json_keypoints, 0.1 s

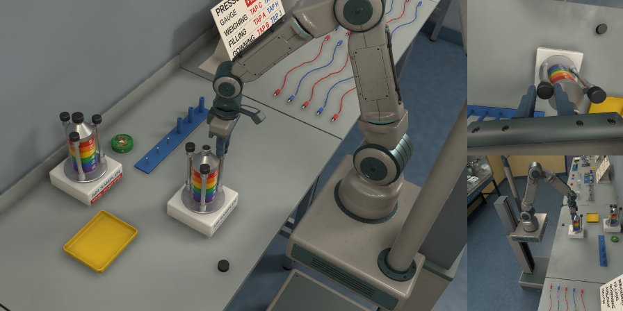R 441 93 241, 0 -1 -100, -20 98 -1, 29. Base. Camera -51 996 1249, 32 -63 -71, -85 -52 8
{"arm": {"points": [440.5, 93.3, 360.5, 445.6, 68.7, 240.6, 435.9, 116.7, 240.4]}, "base": [0.0, 0.0, 0.000]}

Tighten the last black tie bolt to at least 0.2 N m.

{"arm": {"points": [440.7, 93.2, 359.6, 446.2, 68.8, 239.7, 435.7, 116.6, 239.5]}}
